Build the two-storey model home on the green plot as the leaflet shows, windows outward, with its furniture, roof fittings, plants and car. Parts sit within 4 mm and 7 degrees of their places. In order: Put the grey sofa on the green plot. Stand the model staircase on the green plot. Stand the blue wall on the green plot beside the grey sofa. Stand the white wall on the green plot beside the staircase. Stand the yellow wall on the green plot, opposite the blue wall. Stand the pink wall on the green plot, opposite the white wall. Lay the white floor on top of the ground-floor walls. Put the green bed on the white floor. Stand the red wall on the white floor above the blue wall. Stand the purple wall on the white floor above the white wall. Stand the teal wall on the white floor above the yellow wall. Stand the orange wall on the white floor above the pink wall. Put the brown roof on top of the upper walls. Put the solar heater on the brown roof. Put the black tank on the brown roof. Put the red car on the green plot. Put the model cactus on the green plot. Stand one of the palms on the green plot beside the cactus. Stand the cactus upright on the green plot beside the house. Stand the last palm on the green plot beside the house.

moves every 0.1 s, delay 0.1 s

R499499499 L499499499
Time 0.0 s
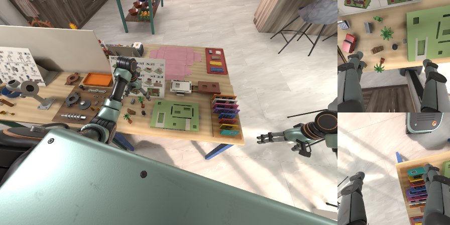C559 R626637289499600500404499529126t500425646i512574647m488574647e620599212 L450650369500600500596500471126t500575645i512426647m488426647e430616295

B503497502
B511490508
B522481516
B532473522
B541466528
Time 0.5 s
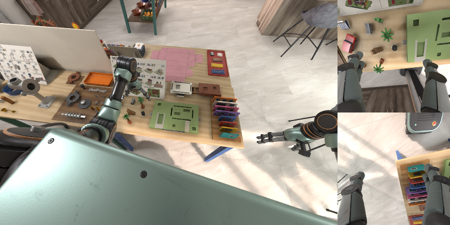C559 R627637290499600500404499529126t500425646i512574647m488574647e620600212 L451650370500600500596500470126t500575645i512426647m488426647e431616297

B545463531
B546462532
B544464531
B541466530
B533472524
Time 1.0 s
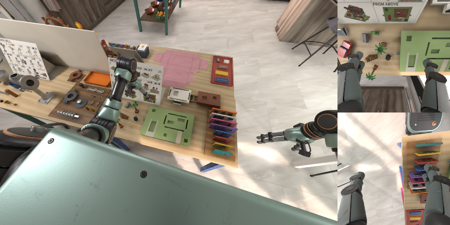C559 R625638289498600500404499529126t500425646i512574647m488574647e616599209 L450650369499600500596500470126t500575645i512426647m488426647e428616294

B524480517
B513489510
hold
hold
hold
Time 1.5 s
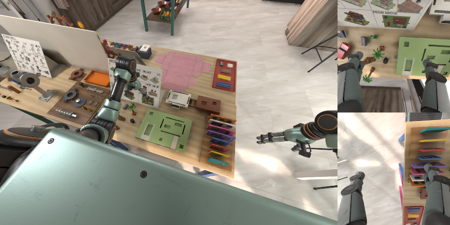C559 R625638289499600500404499529126t500425646i512574647m488574647e619599211 L449650368499600499596500470126t500575645i512426647m488426647e428616294

hold
hold
hold
hold
hold
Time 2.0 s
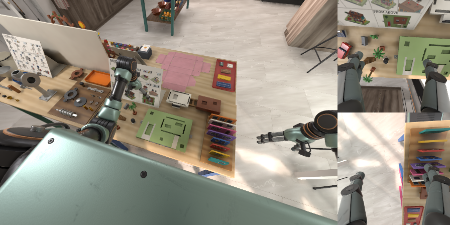C559 R626638289498600500404499529126t500425646i512574647m488574647e619599212 L450650369500600499596500470126t500575645i512426647m488426647e429616295

hold
hold
R500501499 L500501500
R500507500e499510502 L500507500e501507501
R500513500e499516502 L500513499e501514501
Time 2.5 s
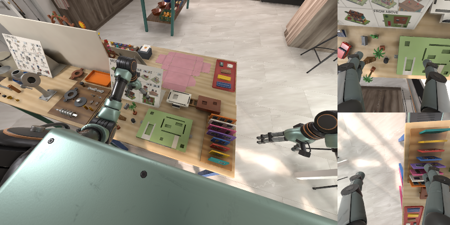C559 R626638289499600500404499529126t500425646i512574647m488574647e620599212 L450650369500600500596500471126t500575645i512426647m488426647e430616296

R499513499e500517502 L499514499e501516501
R499508498e500511501 L499509499e501510501
L499502499
hold
hold
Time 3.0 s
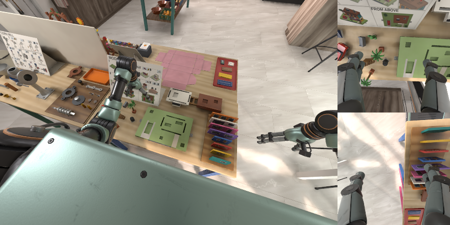C559 R626637289499600500404499529126t500425646i512574647m488574647e620599212 L450650369500600500596500470126t500575645i512426647m488426647e430616295

hold
hold
L496499501500509500500t500492500i500509500m500509500
L492499502500520500500t500488500i500512500m500512500
L486498504500531500500t500488500i500511500m500511500
L483497505500541500500t500491499i500511499m500511499
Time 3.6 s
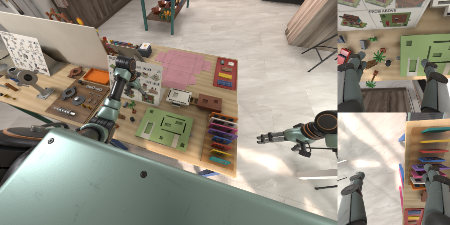C559 R626638289499600500404499529126t500425646i512574647m488574647e620599212 L449650370499600500590500457118t500569646i512433647m488433647e429616296

L482497505500546499500t500493500i500511500m500511500
L481499504500547499500t500494500i500511500m500511500
L480499505500548500500t500494500i500512500m500512500
L480498506500549500500t500493500i500512500m500512500
L481497506500547500500t500493500i500512500m500512500
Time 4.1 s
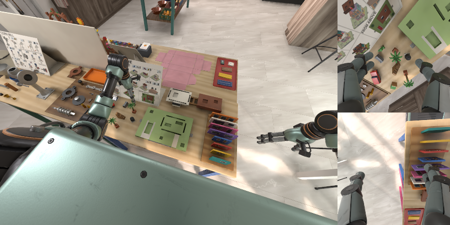C559 R626637289499600500404499529126t500425646i512574647m488574647e620599212 L440650373500600500527500404090t500557646i512449647m488449647e421612298

L480497505501548500500t500492500i500512500m500512500
L481497505501549500500t500491500i500512500m500512500
L482497505500548500500t500491500i500512500m500512500
L482496506500549500500t500491500i500505500m500505500
L482496506500549500500t500491500i500505500m500505500
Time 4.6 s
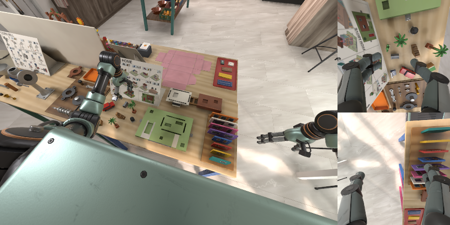C559 R626637289499600500404499529126t500425646i512574647m488574647e620599212 L430648376500600500442500419061t500545646i512467647m488467647e415608299

L482496506500548500500t500488500i500504500m500504500
L481498505500549500500t500488500
L480502504500548500500t500494499i500507499m500507499
L482510504500546500500t500497500i500501500m500501500
L485531504501537500500t500498500
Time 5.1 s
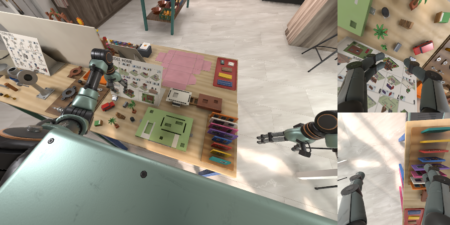C559 R626637289499600500404499529126t500425646i512574647m488574647e620599212 L420648378500600500400500497040t500530646i512473647m488473647e410604301

L490550503501526500500
L494555500500515500500
L498548499500506500500
L500536499501502501500
R500499499 L501523500
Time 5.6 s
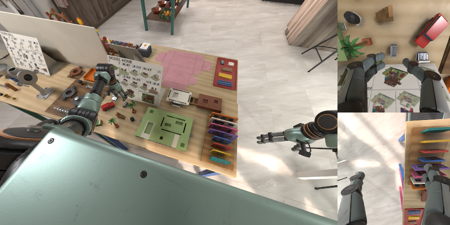C559 R626637289499600500404499529126t500425646i512574647m488574647e620599212 L415671380501600499408501539038t500528646i512473647m488473647e415606301

L500513499
L500506499
hold
hold
hold
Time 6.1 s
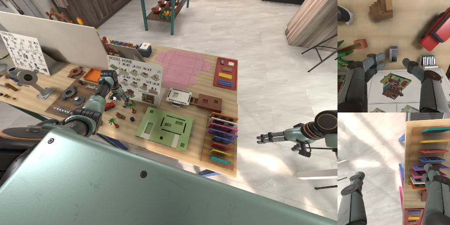C559 R626637289499600500404499529126t500425646i512574647m488574647e620599212 L415679380500600500408500539038t500528646i512473647m488473647e417607302

hold
hold
L499498498
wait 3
L500509501500500499500
L501519502
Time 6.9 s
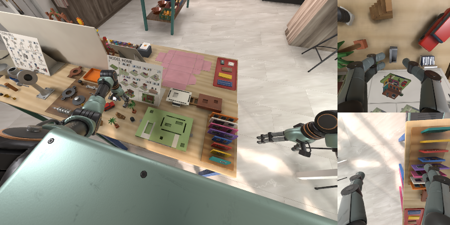C559 R626637289499600500404499529126t500425646i512574647m488574647e620599212 L415679380500600500408500539038t500528646i512473647m488473647e417607302

L502521502
L502519501
L501515499
L500510499
L500505498
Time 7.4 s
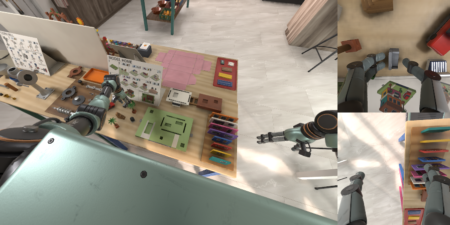C559 R626637289499600500404499529126t500425646i512574647m488574647e620599212 L415689381501600500408501539038t500528646i512473647m488473647e422606306

hold
hold
hold
Lt500495500i500505500m500505500
hold
Lt500495500i500505500m500505500
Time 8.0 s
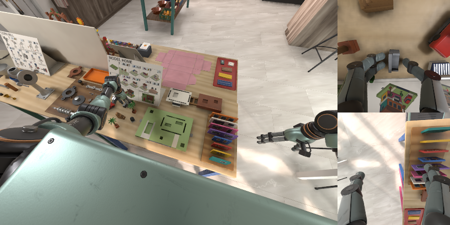C559 R626637289499600500404499529126t500425646i512574647m488574647e620599212 L415691381501600500408501539036t500527646i512474647m488474647e422606306

Lt500495500i500505500m500505500
Lt500495500i500505500m500505500
Lt500495500i500505500m500505500
Lt500495500i500505500m500505500
Lt500497500i500505500m500505500
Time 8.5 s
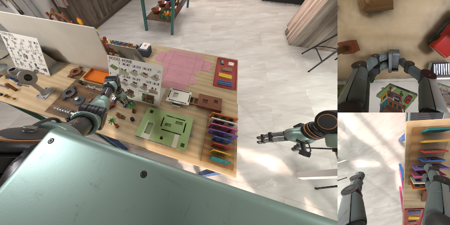C559 R626637289499600500404499529126t500425646i512574647m488574647e620599212 L415691381501600500408501539021t500520646i512481647m488481647e422606306

Lt500496499i500503499m500503499
L499498500t500488494i500509496m500509496
L499491500t500480491i500514494m500514494
L499479500t500478489i500516493m500516493
L501463498500499500500t500479491
L503447497500497500500
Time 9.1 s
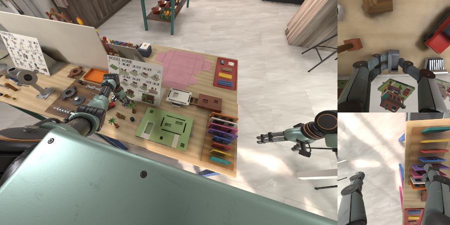C559 R626637289499600500404499529126t500425646i512574647m488574647e620599212 L415685381501600500408501539016t500517645i512483646m488484646e421606305

L511444490500489500500t500480491i500516494m500516494
L522455478500476500500
L530469470499467499500
L535481466499461499500
L537490464499458499500
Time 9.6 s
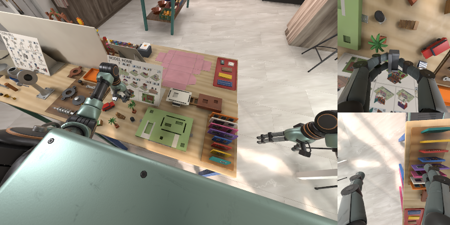C559 R626637289499600500404499529126t500425646i512574647m488574647e620599212 L426661372500600501400500502016t500517645i512484646m488484646e412610295

L541493462499456499500
L542495462499455500500
L534507468499462500500
L524521476500471499500
L512525486500483499500
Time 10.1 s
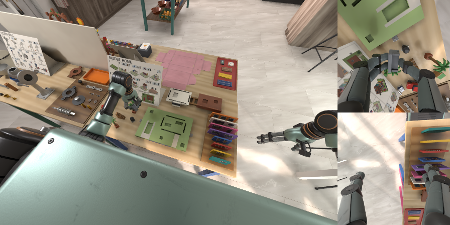C559 R626638290499600500404499529126t500425646i512574647m488574647e620599213 L446662354500600501427500432016t500517645i512484646m488484646e419620282

L504522494
L500513499500499500500
hold
hold
hold
B501498500
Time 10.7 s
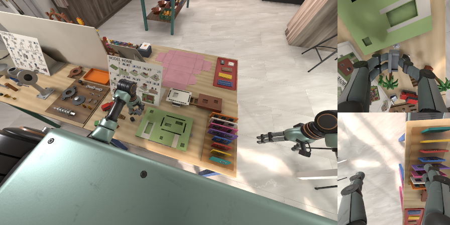C559 R626638289499600500404499529126t500425646i512574647m488574647e620599212 L449670352500600501434501425016t500517645i512484646m488484646e424623277

B503488500
B505473500
B508459499
B511450499
B512446499
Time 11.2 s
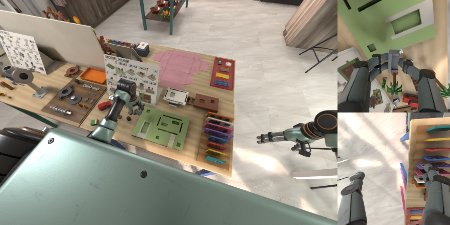C559 R627637289500600500404500529126t500425646i512574647m488574647e623599212 L450670352501600501434501425016t500517645i512484646m488484646e427623276

B511448499
B509454499
B507466500
B504480500
hold
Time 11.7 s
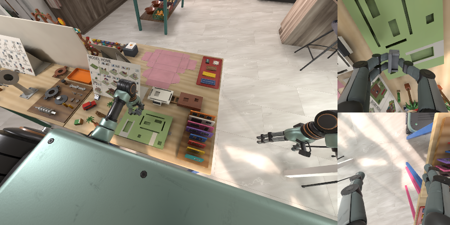C559 R625638290498600500404498529126t500425646i512574647m488574647e618599213 L448669352499600501434500425016t500517645i512484646m488484646e421623277

hold
hold
hold
hold
hold
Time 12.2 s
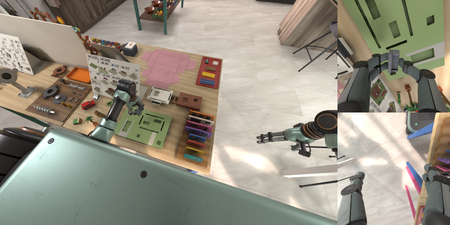C559 R626637289499600500404499529126t500425646i512574647m488574647e621599212 L449670352500600501434501425016t500517645i512484646m488484646e425623277

hold
hold
hold
L505505493500492500500
L513512485500484500500
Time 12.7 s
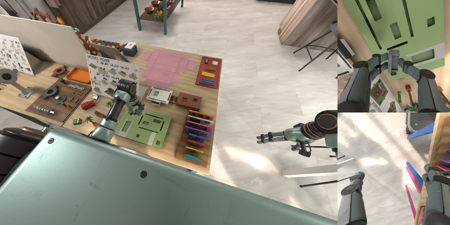C559 R626637289499600500404499529126t500425646i512574647m488574647e620599212 L449670352500600501434501425016t500517645i512484646m488484646e424623277

L520518480500479500500
L522521479500476500500
L518520482500480500500
L511516488500487500500
L504509494500494500500
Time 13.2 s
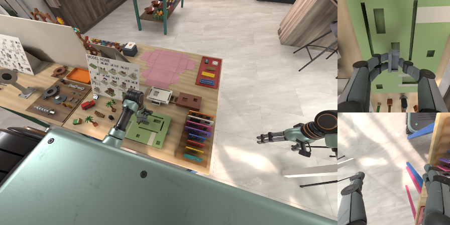C559 R626638290499600500404499529126t500425646i512574647m488574647e620599213 L458679343500600500465500406016t500517645i512484646m488484646e433627267

L500505497
hold
hold
hold
L499500499500499500500
L500502499500498500500
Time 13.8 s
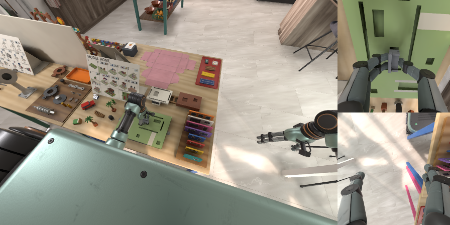C559 R626638290499600500404499529126t500425646i512574647m488574647e620599213 L459682342499600500470500405016t500517645i512484646m488484646e435628266

L500503499
L499504499
L499505499
L499505499
L499505499
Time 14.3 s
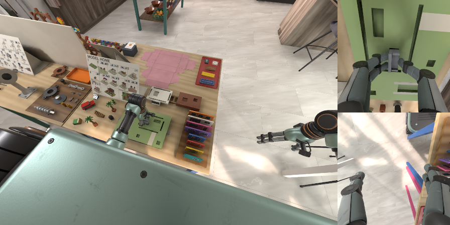C559 R626638290499600500404499529126t500425646i512574647m488574647e620599213 L459684342499600500472500404016t500517645i512484646m488484646e435628265

L498506499
L498507498i500513495m500513495
L499500500t500488495
L499500499
hold
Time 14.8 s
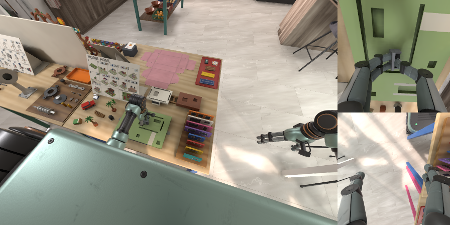C559 R626638290499600500404499529126t500425646i512574647m488574647e620600213 L459685342499600500472500404003t500509642i512488645m488488645e435628266

hold
Lt500486494m500513495
hold
L499500498
L499497498
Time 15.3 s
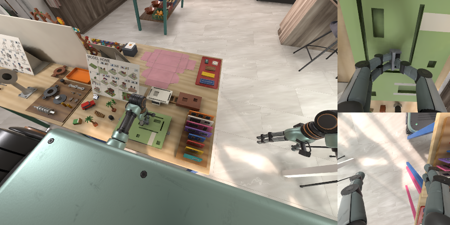C559 R626638290499600500404499529126t500425646i512574647m488574647e620600213 L459685342499600500472500404003t500508642i512489645m488488646e435628266

L499493498i500514494m500515493
L499491498
L498492498
Lt500485492i500514494
L499499500
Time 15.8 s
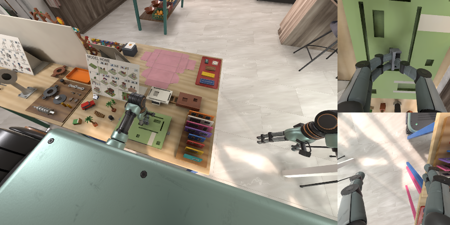C559 R626637289499600500404499529126t500425646i512574647m488574647e620599212 L459682341499600500472500404002t500509643i512489645m488489645e435628265

hold
hold
hold
hold
hold
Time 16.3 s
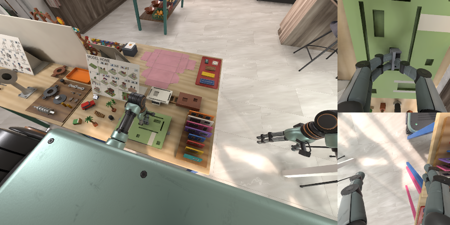C559 R626638290499600500404499529126t500425646i512574647m488574647e620599212 L459682341499600500472500404002t500509643i512489645m488489645e435628265

L498500501
L496502503500499499500
L496503503500499498500
L497505501
L498507500
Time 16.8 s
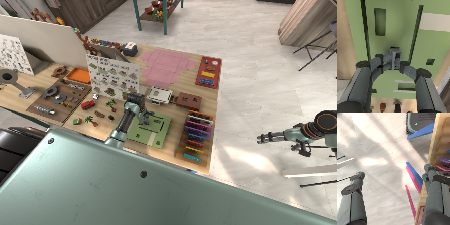C559 R626638290499600500404499529126t500425646i512574647m488574647e620600213 L459683343501600500473500404002t500509643i512489645m488489645e434628267

L498500500
hold
hold
hold
hold
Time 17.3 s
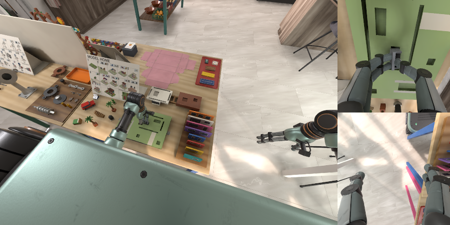C559 R626638290499600500404499529126t500425646i512574647m488574647e620600213 L459683343501600500473500404002t500509643i512489645m488489645e434627266

hold
L498496499
L498492499
L498492499
L499494499
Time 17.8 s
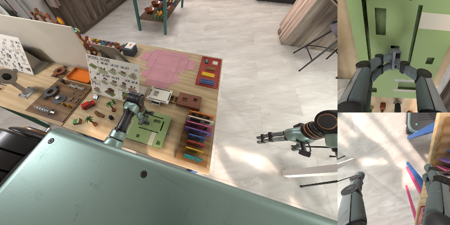C559 R626638290499600500404499529126t500425646i512574647m488574647e620600213 L458681342501600500473500404002t500509643i512490645m488489645e433627266

hold
hold
hold
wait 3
L499500500t500484492i500513495m500514495
hold
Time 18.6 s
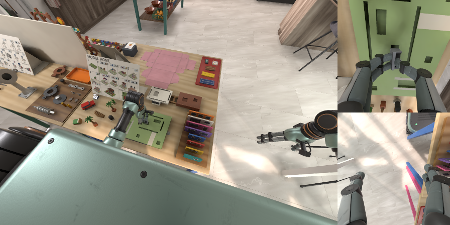C559 R626637290499600500404499529126t500425646i512574647m488574647e620599213 L458680342501600500473500404002t500509643i512490645m488489645e433627267

hold
hold
L499499499500500499500
L499500499502500493500
L498501499504501487500
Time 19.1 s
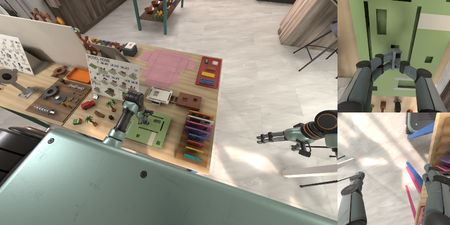C559 R626638290499600500404499529126t500425646i512574647m488574647e620599213 L458680343503600500473501404002t500509643i512490646m488489646e432627267

L497502498505501485500
L497502499504501485500
L499503499502501490500
L500505499
L500506499
